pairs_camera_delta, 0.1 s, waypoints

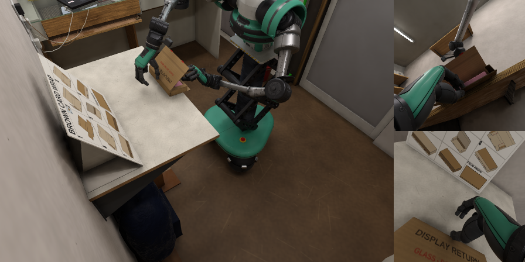R -200 -220 1099, 14 69 71, -83 48 -30, 40, tips 14 14 125, 24 69 125, 6 69 125, -10 40 66, -21 39 60. L -86 -245 1178, -89 40 -24, 6 60 79, 0, tips 15 -40 124, 24 -51 125, 6 -52 124, -10 -43 56, -22 -41 51. Base. Camera 1694, -1 -64 -77

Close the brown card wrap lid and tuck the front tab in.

R: position x=+18 y=-23 z=-9 rotation rx=+0.5 ry=+0.2 rz=-0.6 grip=+6 thumb thumb_x=-1 thumb_y=-5 thumb_z=+0 index index_x=+0 index_y=+0 index_z=+0 middle middle_x=+0 middle_y=+0 middle_z=+0 ring ring_x=+0 ring_y=+0 ring_z=+0 little little_x=+0 little_y=+0 little_z=+0 | L: position x=-3 y=+1 z=-2 rotation rx=-0.4 ry=-0.9 rz=-0.2 thumb thumb_x=+5 thumb_y=-33 thumb_z=-17 index index_x=-5 index_y=+16 index_z=-8 middle middle_x=-1 middle_y=+6 middle_z=-2 ring ring_x=+0 ring_y=+0 ring_z=+0 little little_x=+1 little_y=+1 little_z=+0 | base forward=+0 left=+0 turn_left=+0.0
